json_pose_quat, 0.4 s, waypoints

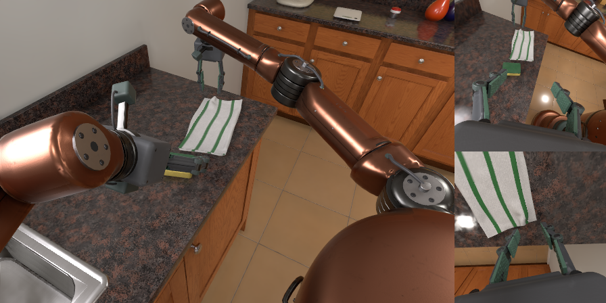R 729 -622 964, 2 -10 -100, 97 24 0, 56. L 525 -113 1139, 9 -75 -66, -99 -11 -1, 110. Camera 282 189 1511, 29 -66 -69, -89 -45 5
{"right": {"position": [0.729, -0.622, 0.964], "rotation": [0.039, 0.614, 0.788, -0.030], "gripper": 0.056}, "left": {"position": [0.525, -0.113, 1.139], "rotation": [0.274, 0.675, -0.610, 0.311], "gripper": 0.110}}

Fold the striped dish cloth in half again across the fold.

{"right": {"position": [0.730, -0.624, 0.973], "rotation": [0.039, 0.614, 0.788, -0.033]}, "left": {"gripper": 0.111}}
